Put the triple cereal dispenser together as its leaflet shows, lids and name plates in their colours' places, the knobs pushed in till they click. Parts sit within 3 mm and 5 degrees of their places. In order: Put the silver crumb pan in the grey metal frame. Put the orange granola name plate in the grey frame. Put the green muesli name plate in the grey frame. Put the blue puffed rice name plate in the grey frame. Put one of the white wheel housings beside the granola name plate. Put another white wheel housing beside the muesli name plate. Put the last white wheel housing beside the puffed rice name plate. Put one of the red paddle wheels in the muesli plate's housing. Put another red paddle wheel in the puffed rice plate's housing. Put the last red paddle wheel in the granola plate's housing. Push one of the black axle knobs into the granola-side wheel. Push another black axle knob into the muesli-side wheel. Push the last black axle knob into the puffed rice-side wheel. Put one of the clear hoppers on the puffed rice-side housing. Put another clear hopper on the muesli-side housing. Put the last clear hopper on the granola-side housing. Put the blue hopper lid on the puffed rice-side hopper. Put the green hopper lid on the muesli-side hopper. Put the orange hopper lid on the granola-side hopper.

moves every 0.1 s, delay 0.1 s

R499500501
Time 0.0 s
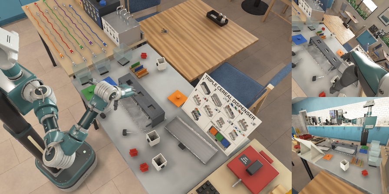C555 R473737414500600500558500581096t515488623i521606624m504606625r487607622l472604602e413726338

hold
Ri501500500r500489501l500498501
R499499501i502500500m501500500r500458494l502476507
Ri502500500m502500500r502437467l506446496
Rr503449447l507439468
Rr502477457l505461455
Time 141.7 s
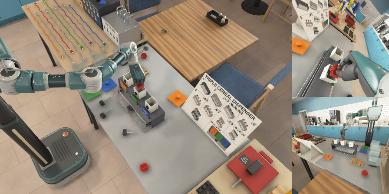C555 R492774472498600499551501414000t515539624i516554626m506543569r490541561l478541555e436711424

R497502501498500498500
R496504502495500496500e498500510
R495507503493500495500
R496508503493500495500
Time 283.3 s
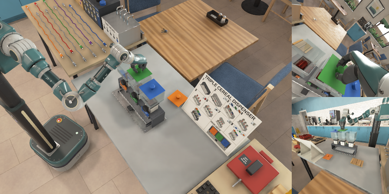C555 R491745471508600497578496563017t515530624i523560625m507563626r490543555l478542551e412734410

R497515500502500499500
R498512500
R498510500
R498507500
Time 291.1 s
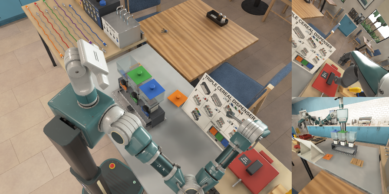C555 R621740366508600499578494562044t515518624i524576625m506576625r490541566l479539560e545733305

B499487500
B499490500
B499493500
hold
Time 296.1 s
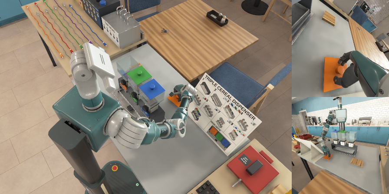C555 R555824482499600500477500597046t515517624i524577625m506577625r490541566l479539560e535757384

R499499499t500502500i500498500m500498500
Rt500508500i500492500m500492500
Rt500512500i500489500m500489500
Ri500489500m500488500
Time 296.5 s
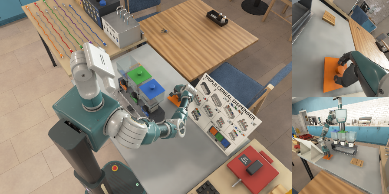C555 R555824482500600500477500597032t515523624i524570625m506570625r490541566l479539560e535757384

Rt500509500i500488500m500488500
Rt500509500i500490500m500495500
Rt500497500i500495500m500501500
Rt500501499i500500499m500497498
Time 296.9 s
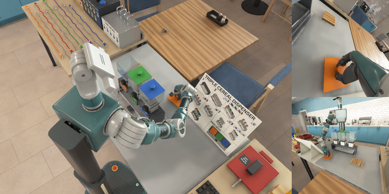C555 R555824482500600500477499597018t515529625i524560626m507564626r490541566l479539560e535757384

Rt500506498i499499499m499494498r500500498l500500499
Rt501509498i499499499r500500497l501500497
R499498500i499497499m500496499
R499491500t500508498m500496499r500500497l501500497
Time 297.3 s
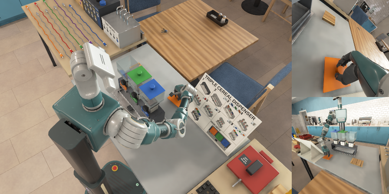C555 R555824482500600500477500597018t516529624i523560625m506563625r490541563l479539557e535757384

R499484499r500500497l500500497
R499480499m500495498
R498482499t500506499r500500497l500500498
R498488500t500507499m500494498l500501498
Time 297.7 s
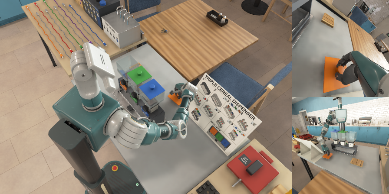C555 R555818482500600500477499597017t515529624i523560625m506563626r490540560l479539554e537757382

Rt500508498i500496499r500501497
Rt500510498m500494498l500501498
R499499500t500510497m500493497
Ri499496499r499501499l500501499
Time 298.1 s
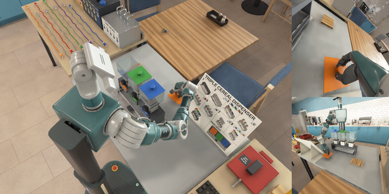C555 R555817482500600500477500597017t515529624i524559625m507563626r491541557l479540552e537756382

R499492500m499493497r499501499l500501499
R498482499
R498465500
R496449500500499500500
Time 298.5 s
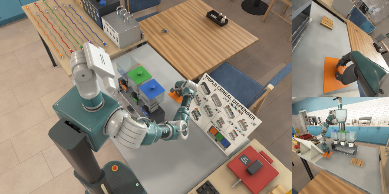C555 R555811481500600500477500597017t515530624i524559625m506563626r490542556l478541551e539756380

R495435501500498500500
R493429501500496500500
R490427501500495500500
R486427502500493500500
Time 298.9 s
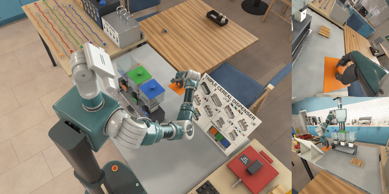C555 R553784482500600501473499596017t515530624i524559625m506563626r490542556l478541551e545750380

R480428503500491500500
R475430504500488500500
R466435506500484500500
R457442507500479500500
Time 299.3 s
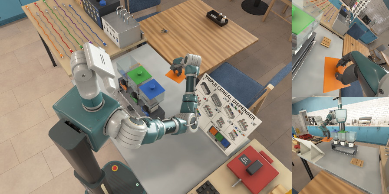C555 R544757483500600501458499591017t515530624i524559625m506563626r490542556l478541551e549741387

R446453509501474500500
R439465510501470500500
R434475511501467500500
R433479512501466500500e484474535
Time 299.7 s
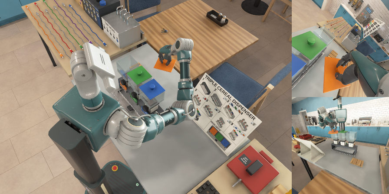C555 R524743486500600503430498571016t515530624i524559625m506563626r490542556l478541551e546735397

R432480512501466501500e487466532
R434480511501467501500e480467534
R434483511502467501500e472469536
R435488512502468501500e465470536
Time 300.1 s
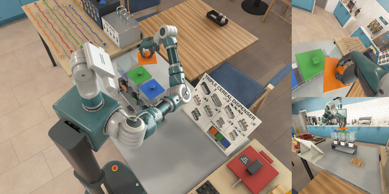C555 R498735490498600504405497532016t515530624i524559625m506563626r490542556l478541551e539723410

R440497511501471501500e467470529
R449510509501475501500e470474524
R464521506501482501500e479483515
R481525503501490501500e490493506
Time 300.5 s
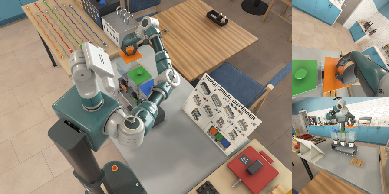C555 R474737495496600504400496491016t515530624i524559625m506563626r490542556l478541551e524710424

R493522500e497500503
R499515499500499500500e500500500
R499508499e500498500
R499503499e500499500
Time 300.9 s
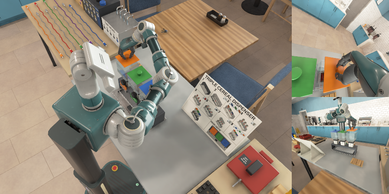C555 R472744495495600504401496487016t515530624i524559625m506563626r490542556l478541551e523710424

hold
hold
Rt499509498r500501499
hold
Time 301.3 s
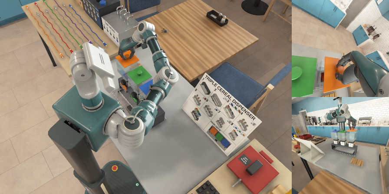C555 R472744495495600504401495488016t515530624i524559625m506563626r490542556l478541551e524710424

hold
hold
R499500498
hold
hold
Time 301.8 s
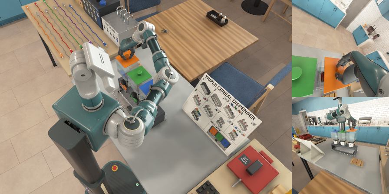C555 R472744495495600504401495488016t515529624i523559625m506563626r490543556l478541551e524710424

hold
R499505498499501500500e501497500
R499511497499502499500e503498499
R499515497499502499500e503499499
R499514498e501501500
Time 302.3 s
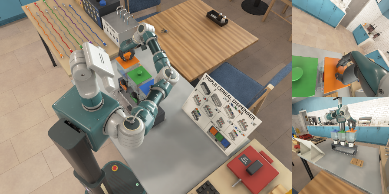C555 R472747494496600503401496489016t515529624i523559625m506563626r490543556l478541551e525710423

R499511499
R499507499e500499500
R499504499e500496501
Re499498501
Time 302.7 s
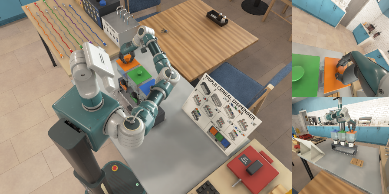C555 R472751494496600503401496490016t514529624i523559625m506563626r490543556l478541551e526709423

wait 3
Rt500505499i500498499m500496499
Rt500499500i500499500m500499500
Ri500501500m500501500
Rt500498500i500502500m500502500
Rt500498500i500503500m500502500
Rt500497500i500503500m500503500
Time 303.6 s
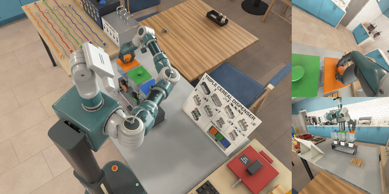C555 R472751494496600503401496490019t515528624i524560625m506565626r490543556l478541551e526709423

Rt500490500i500511500m500508499r500499504l500500502
Rt500484500i500514500m500511499l500499503
Rt501483501r500498507l501498506
Rt501486500
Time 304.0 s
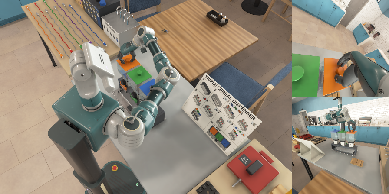C555 R472751494496600503401496490043t514517624i524574625m506575625r490541560l478540554e526709423

Rt501490500r500500503l500500503
Rt501494500i500501500r500500502l500500502
R499495499t500502500r500500503l500500503
R498485498t500510500i500498500m500498500r500499501l501499501e502486501
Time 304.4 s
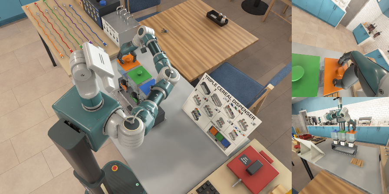C555 R472751494496600503401496490052t515509624i524576625m506577625r490541565l478539558e526709423

R489475492t500508500i500499500m500499500e506475501
R474473482t500500501i500505501m500505501r500499500e510472497
R462476472t500490501i500512501m500512501r500500501l500500501e509481497
R457480469t500488500i500513500m500513500e506488497
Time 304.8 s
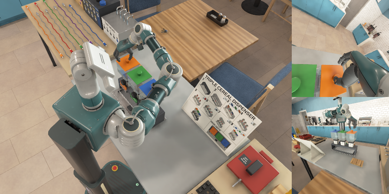C555 R464741488496600503401497490053t515513625i524581626m506581626r490540565l479539559e529700422

R461484472
R469488478t500496500
R479493485
R487496491
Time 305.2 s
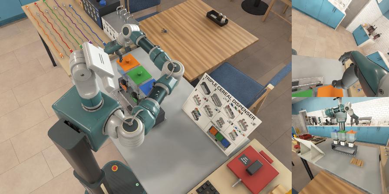C555 R452736479496600503401497490070t515504624i524589625m506589625r490540566l479539560e530697422

R493498495
hold
hold
hold
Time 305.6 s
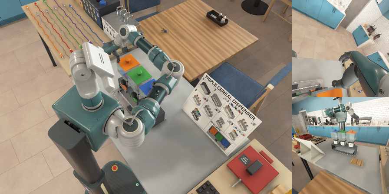C555 R450736478496600503401496490070t515504625i524589625m506589625r490540566l479539560e530697422

hold
hold
hold
hold
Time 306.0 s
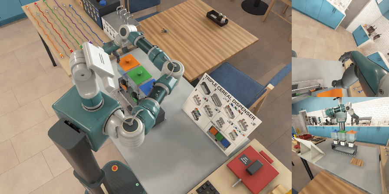C555 R450736478496600503401496490070t515504625i524589625m506589625r490540566l479539560e530697422

hold
R499499499
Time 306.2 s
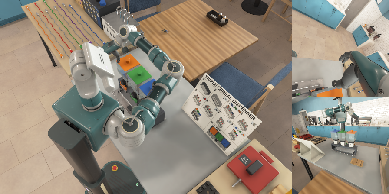C555 R450736478496600503401496490070t515504625i524589625m506589625r490540566l479539560e530697422

done
